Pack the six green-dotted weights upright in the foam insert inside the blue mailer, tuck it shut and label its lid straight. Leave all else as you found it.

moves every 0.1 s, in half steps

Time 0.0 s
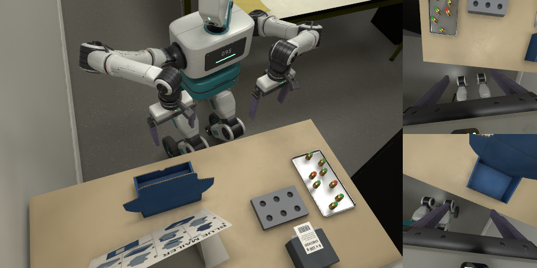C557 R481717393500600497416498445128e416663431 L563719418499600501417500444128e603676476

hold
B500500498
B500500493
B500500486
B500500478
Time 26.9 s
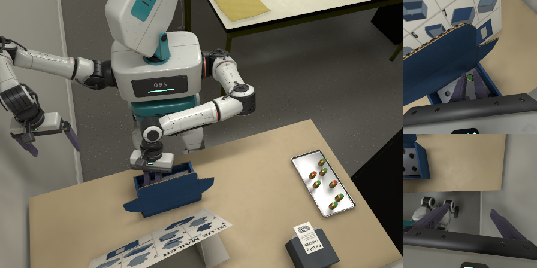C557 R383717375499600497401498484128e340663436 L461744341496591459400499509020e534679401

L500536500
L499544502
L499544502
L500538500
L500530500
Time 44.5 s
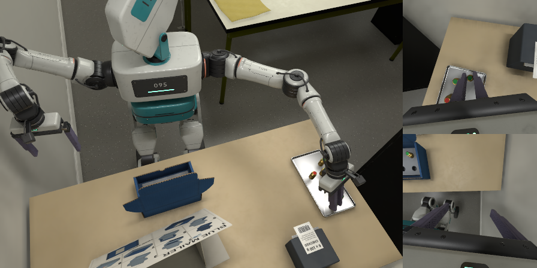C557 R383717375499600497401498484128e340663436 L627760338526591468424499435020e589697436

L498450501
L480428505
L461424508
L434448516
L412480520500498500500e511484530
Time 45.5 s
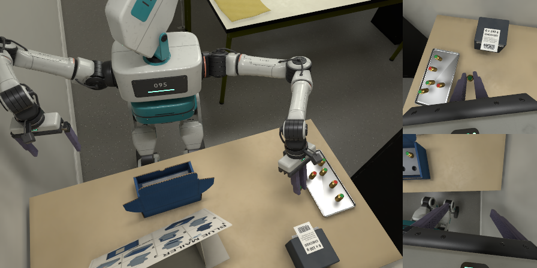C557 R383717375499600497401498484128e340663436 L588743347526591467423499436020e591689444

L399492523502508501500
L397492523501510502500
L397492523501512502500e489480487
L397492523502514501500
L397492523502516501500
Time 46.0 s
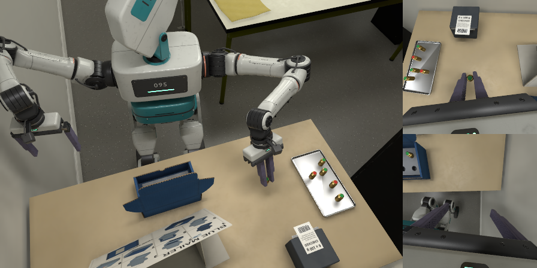C557 R383717375499600497401498484128e340663436 L559741354522591465416500445020e588685441

L397494521499518502500
L398494519499520502500
L397494516502522501500e473476468
L396496512502524501500e468474465
L397498508499524502500e464478462
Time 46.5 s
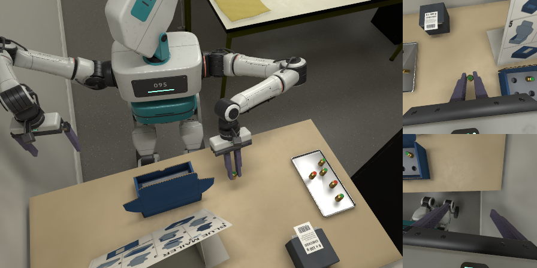C557 R383717375499600497401498484128e340663436 L530739358515591462407500463020e581679433

L396500504499526502500e461482459
L396500496500530500500e458484456
L396500487500532500500
L398500478499532502500
L403502468499532502500
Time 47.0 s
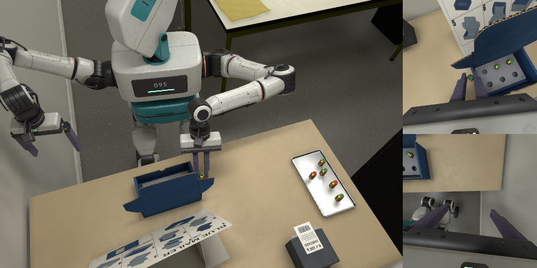C557 R383717375499600497401498484128e340663436 L500740355503591459400499491020e568675420

L416506466499530502500
L435510471499524502500
L465514483499514502500
L489516493
L499512498
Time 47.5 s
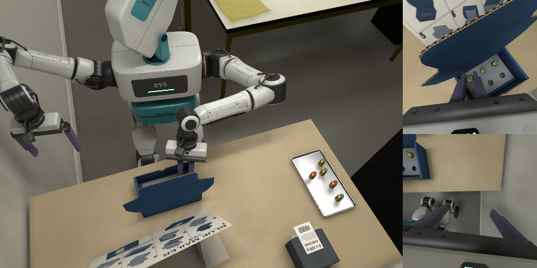C557 R383717375499600497401498484128e340663436 L488743350496591460400498506020e560678412

hold
hold
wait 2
L500518500
L498538499e497508495
L498546501
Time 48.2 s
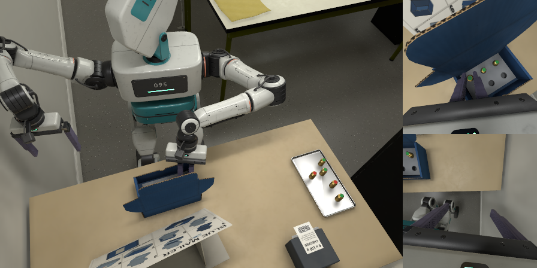C557 R383717375499600497401498484128e340663436 L488748349496591460400499506020e560679411

L498544501
L499538502
L500530500
L500522500
L499518502
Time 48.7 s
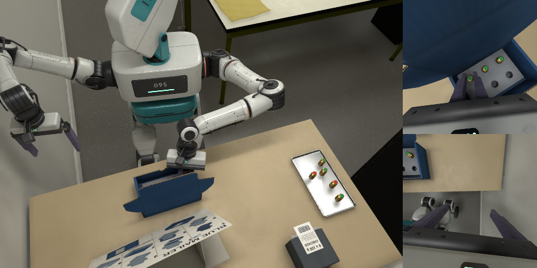C557 R383717375499600497401498484128e340663436 L487757349496591459400499506020e560683410

L500510500
L500504500501500498514
L500500500501500498511
L500500500500500500500
hold
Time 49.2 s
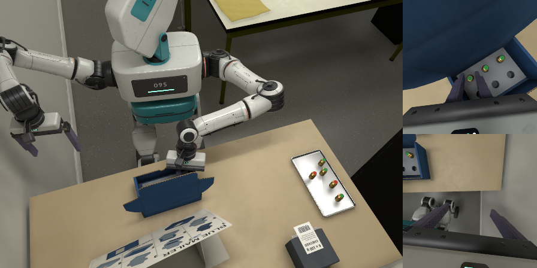C557 R383717375499600497401498484128e340663436 L487759349497591460400499506032e559684409

hold
hold
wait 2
L500472500
L504446501
L522432510500496500500
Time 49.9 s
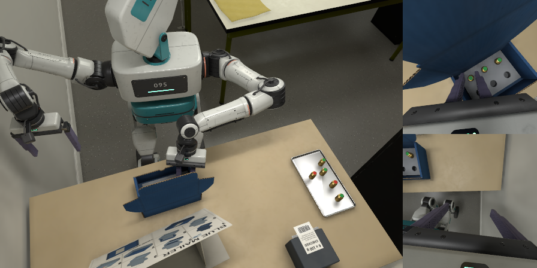C557 R383717375499600497401498484128e340663436 L488751350497591459400499506031e560682410

L546434520500490500500
L571462535500486500500
L592492545500482500500e565498558
L603502541500480500500e568506565
L604500535500480500500e567514569
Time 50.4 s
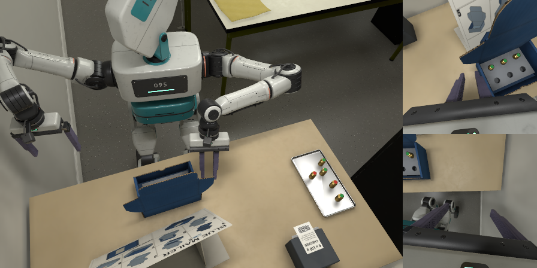C557 R383717375499600497401498484128e340663436 L512744360503591458400498490031e575679425

L608502530502482499500e560520569
L611500525502482499500e556524572
L611500519502482499500
L609500516501484498500
L610500514501484498500
